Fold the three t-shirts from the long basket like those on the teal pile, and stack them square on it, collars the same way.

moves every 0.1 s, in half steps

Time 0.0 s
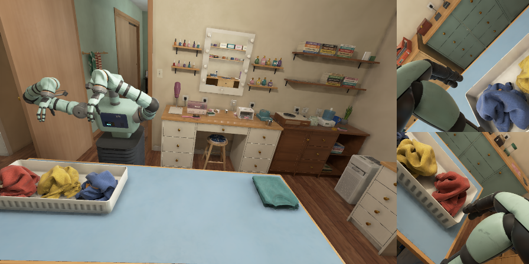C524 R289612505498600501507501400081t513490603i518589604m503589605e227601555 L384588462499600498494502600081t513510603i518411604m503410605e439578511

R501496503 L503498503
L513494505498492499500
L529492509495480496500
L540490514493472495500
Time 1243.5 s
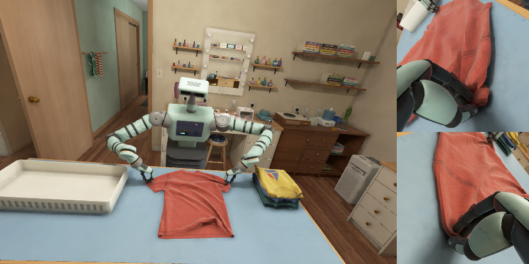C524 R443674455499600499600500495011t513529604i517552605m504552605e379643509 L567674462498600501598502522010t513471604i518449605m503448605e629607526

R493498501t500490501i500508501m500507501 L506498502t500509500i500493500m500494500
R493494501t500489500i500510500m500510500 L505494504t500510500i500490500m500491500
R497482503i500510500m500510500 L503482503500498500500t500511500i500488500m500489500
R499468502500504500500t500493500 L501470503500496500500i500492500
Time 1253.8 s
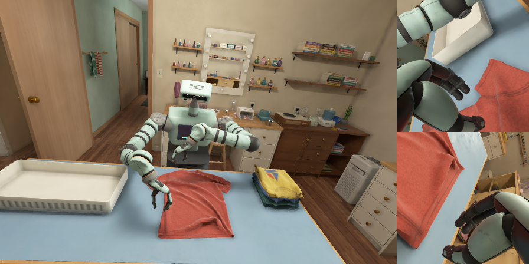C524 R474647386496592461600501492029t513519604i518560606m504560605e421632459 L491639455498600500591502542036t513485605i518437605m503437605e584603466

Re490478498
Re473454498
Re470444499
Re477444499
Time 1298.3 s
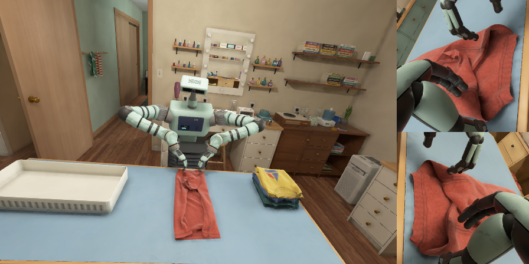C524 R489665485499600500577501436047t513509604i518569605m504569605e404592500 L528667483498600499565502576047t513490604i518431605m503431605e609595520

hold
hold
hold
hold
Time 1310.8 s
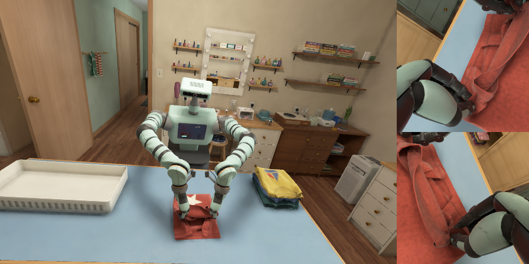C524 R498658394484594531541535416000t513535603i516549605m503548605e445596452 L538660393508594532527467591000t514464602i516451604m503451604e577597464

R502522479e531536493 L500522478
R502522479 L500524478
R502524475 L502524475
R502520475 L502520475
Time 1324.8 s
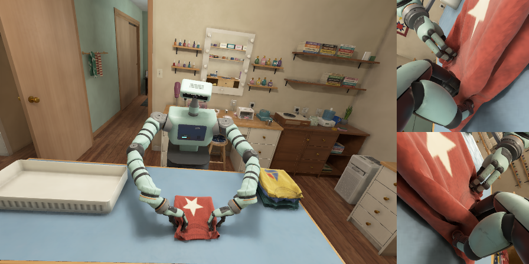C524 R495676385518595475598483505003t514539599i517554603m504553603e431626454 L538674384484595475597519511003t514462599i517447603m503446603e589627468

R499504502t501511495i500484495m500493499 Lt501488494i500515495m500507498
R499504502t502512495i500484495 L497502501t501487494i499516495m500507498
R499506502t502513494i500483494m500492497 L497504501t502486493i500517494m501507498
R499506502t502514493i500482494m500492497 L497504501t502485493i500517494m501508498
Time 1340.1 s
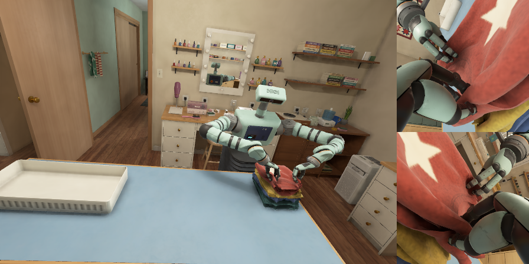C524 R613646443516595472599485506002t514534604i519549606m503548606e524601489 L653645442486595473598518511000t513466604i522454605m502453605e736606507

R502532486501500496500 L502532486500500504500
R501518492 L502518494
hold
hold
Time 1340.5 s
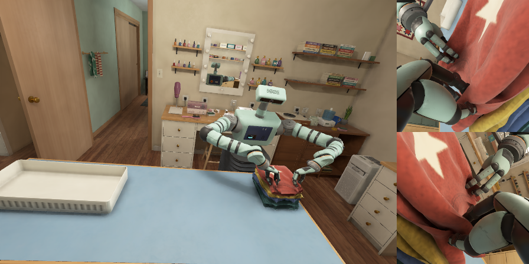C524 R614650441517595473599484506002t514534604i519548606m503548606e524605488 L653649440484595473598519511000t513466604i522454605m502453605e735610507

L499496502
hold
hold
hold
hold
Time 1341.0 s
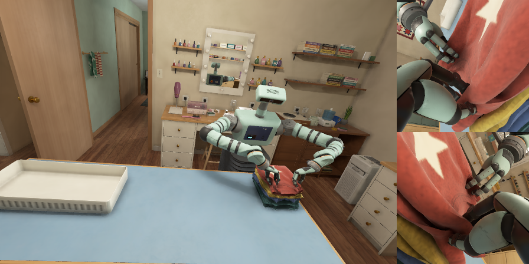C524 R614650441517595473599484506002t514534604i519548606m503548606e524605488 L653649440485595473598519511000t513466604i522454605m502453605e735610506

R502496501
hold
hold
hold
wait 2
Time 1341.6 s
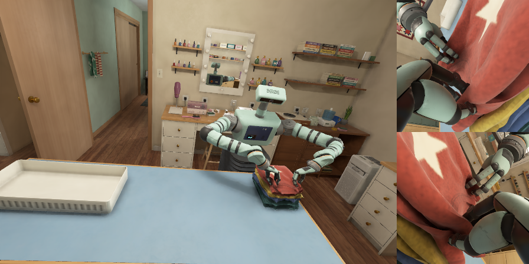C524 R614650441517595473599484506002t514534604i519548606m503548606e525605488 L653649440485595473598519511000t513466604i522454605m502453605e735610506

R496506499503500499500 L500506500502500501500
R496516494 L500516496
R497520492 L501520492502500501500e493510491
R497518492502500501500 L500518494
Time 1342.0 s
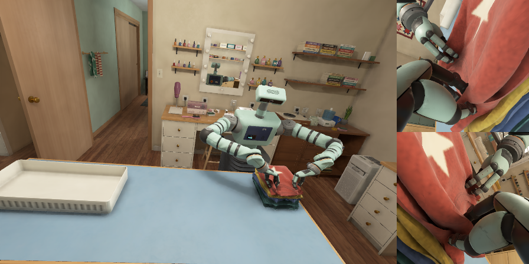C524 R613654439517595475598483506002t514534604i519549606m503548606e525608487 L653653438484595474597519511000t513466604i522454605m502453605e734611506

R497510497 L499508497
hold
hold
hold
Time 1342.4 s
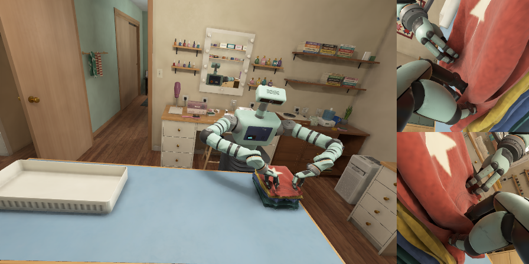C524 R613655439517595475598484505002t514534604i519549606m503548606e525609487 L653653438484595474597519511000t513466604i522454605m502453605e734612505

hold
hold
R496498500 L504500501
R491498501t499508497i499492497m501495497 L508500501t502482492i495512495m501506497
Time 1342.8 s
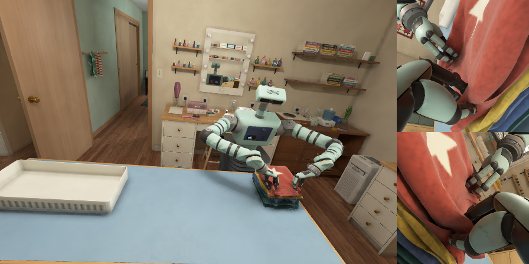C524 R612655439517595475598484505002t514534604i519549606m503548606e525609487 L653654438484595474598519511000t513466604i522454605m502453605e734612505

R489498500t499498500i499499499m500502499 L512498503t501496498i496503498m501499499
R487498501t499497500i499499499m500501499 L514496503t500502500i497498500m501499500
R487494501t499490500i499505499m500507499 L514494503t501510500i499492500m501493500
R487490501t499494500i499500499m500502500 L514490503t501507501i498496500m500497501
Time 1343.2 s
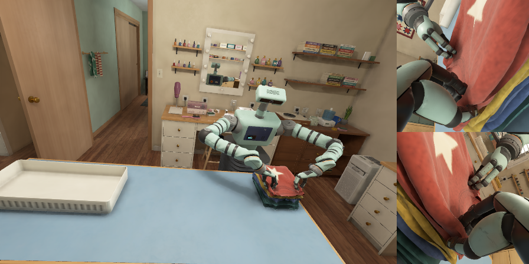C524 R610654439517595475598483505011t513528604i518552605m503552605e523609488 L656653438484595474597519511011t513472604i519448605m504448605e736612507

R487488501t499492500i500507499m500506500 L514486503t500510500i498492499m500492500
R487484501t500490500i500510500m500509500 L511484504t500511500i498487499m500490500
R490478503t500486500i500515500m500515500 L507478503502500501500t500514500i499483499m500486500
R494472504502500501500e502484501 L505472504i501490500
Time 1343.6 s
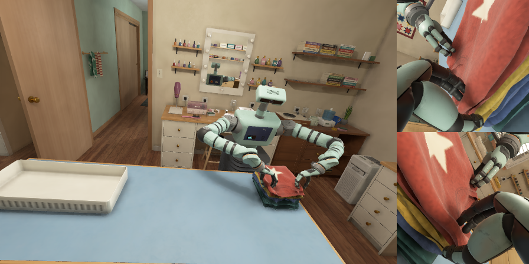C524 R607651439517595475598484505035t513516604i518564605m503564605e522608489 L659650438484595475597520511038t513485604i516433605m503436605e737611508

R497470503t500493500i500506500 L503470503503500499500
R499468504502500501500 L503468503
R496470505503500499500 L502470505502502501500i500501501
R497470503 L503468503502502501500
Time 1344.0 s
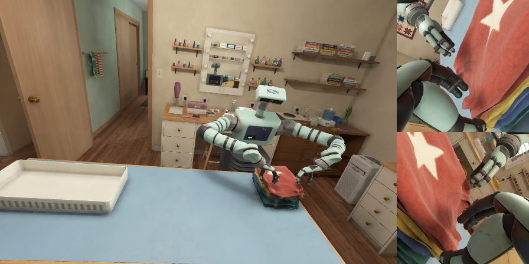C524 R606645439517596477598483505044t513511604i518567605m503568605e521604490 L659644439484596476598519510044t513489604i518432605m503433606e737607508

R497470503502498501500 L503470503502500501500
R497470503 L502472505502500501500
R499480504502500501500 L502482505
L501492503
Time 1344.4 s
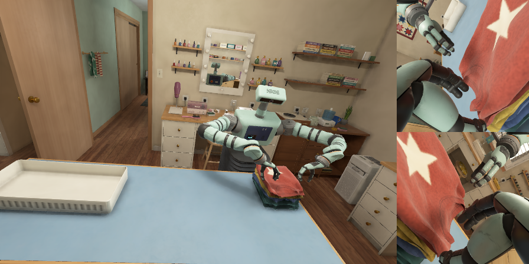C524 R606640439517596478599484506044t513511604i518567605m503568605e522602490 L660639439483596477597520511044t513489604i517433606m503433606e737605509

hold
hold
R496476509503510503500t500497500i500502500m500502500 L503476510503490497500t500502500i500498500m500497500
R491454518506520507500 L508454518507480494500
R487446521506524507500t500494500i500506500m500505500 L508446523507476492500t500506500i500494500m500495500
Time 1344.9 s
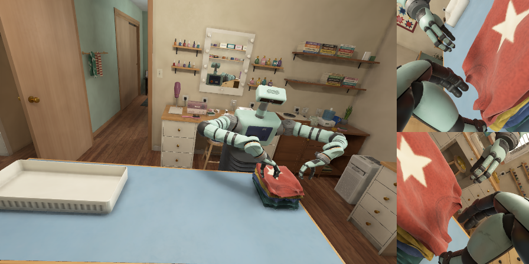C524 R605635441513597479599486498047t513510604i518569605m503569605e520597491 L661635441487597479597517519047t513490604i517431606m503431606e738600510

R489448522505524509500t500498500i500502500m500502500 L508446523509476493500t500502500i500498500m500498500
R490450520507522509500t500494500i500506500m500506500e501452513 L509448521509478493500t500507500i500494500m500494500
R488450519508522507500t500498500i500502500m500502500 L509450521509478493500t500503500i500498500m500498500e498454510
R488452525510524508500t500494500i500506500m500506500e500458515 L508452527511474494500t500507500i500494500m500494500
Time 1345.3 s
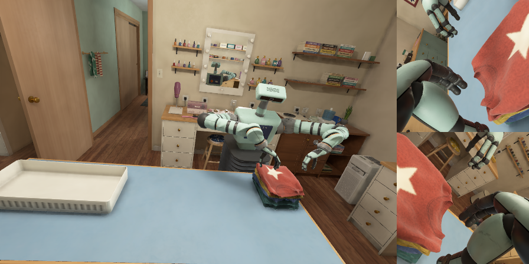C524 R602624446504598483598493479057t513505604i518574605m503574605e519587495 L664623446496599484592510537057t513496605i517426606m503426606e739589514

R486458529512526507500t500498500i500502500m500502500 L507458531513474494500t500503500i500497500m500497500e500470511
R487444532512526507500t500494500i500506500m500506500 L508444533512474496500t500506500i500494500m500494500
R488458536514528508500t500498500i500502500m500502500 L509456536515474495500t500503500i500497500m500497500
R487450532512528507500t500494500i500505500m500506500 L508452533515474495500t500505500i500495500m500495500
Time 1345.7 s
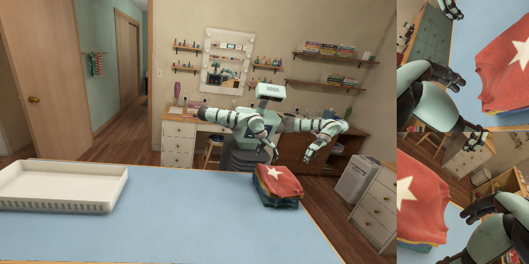C524 R599614453495600493591501459067t513500605i518579605m503579605e519578499 L667614453502600494583502556069t513501605i518420606m503420606e739581518

R485452531513526505500t500497500i500502500m500503500 L506454533515474495500
R485452533513526505500t500495500i500505500m500506500 L506452533514474497500t500504500i500496500m500495500
R486452535512526507500i500503500m500503500 L507452535514472497500t500503500
R489452537512526507500t500496500i500504500m500504500 L508454540513472494500t500503499i500497499m500497499
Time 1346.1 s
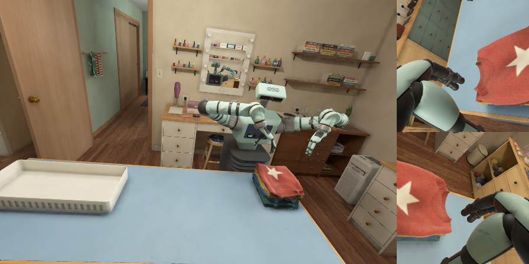C524 R596604461491599504580510441078t512494605i518584605m503584605e519570504 L670604461505600506569493572079t512506604i518415606m503415606e738573522

R491452539510526508500 L505454541511474494500t500503499i500497499m500497499
R489454539509526510500t500497499i500503499m500503500 L503452540509474493500m500497500
R489454537509526510500i500502499m500503500e515472521 L502454542510474491500
R489454537510526508500t500498499i500502499m500503500 L501452541509474493500t500502499i500498499m500498500e480470518
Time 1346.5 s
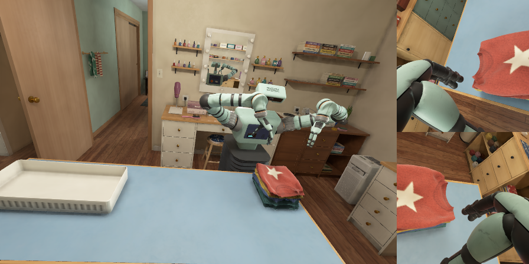C524 R594593470486598514566519427081t512491604i518586605m503588605e520563509 L671595472508599515552483584081t512509604i518412605m503412605e736566525

R490456535508526507500 L503456536509476493500
R495468524504516506500 L501466524506486496500
R497490512t500499500 L500490511503496499500t500501500
L499498502
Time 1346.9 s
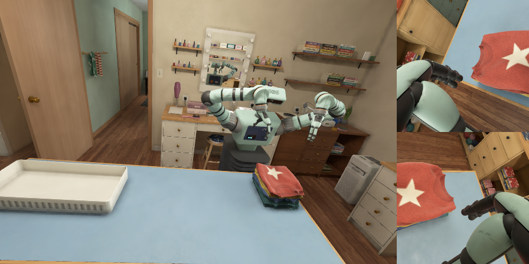C524 R593588475484597519555525421081t512490603i518585605m503589605e522559512 L672589477508598520542478588081t512510603i518411604m503411605e734561529

hold
hold
hold
hold
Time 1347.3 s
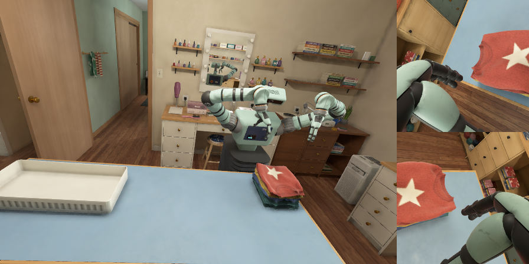C524 R593588475484597519556525421081t512489603i518585605m503589605e522559512 L672589477509598520542478588081t512511603i518411604m503411605e734561528

R500496504
hold
hold
hold
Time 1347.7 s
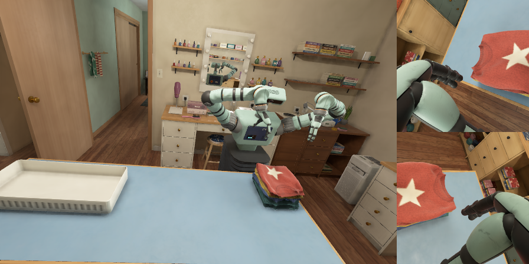C524 R593588475484597519556525421081t512489603i518585605m503589605e522559512 L672589477509598520542478588081t512511603i518411604m503411605e734561528

hold
hold
hold
hold
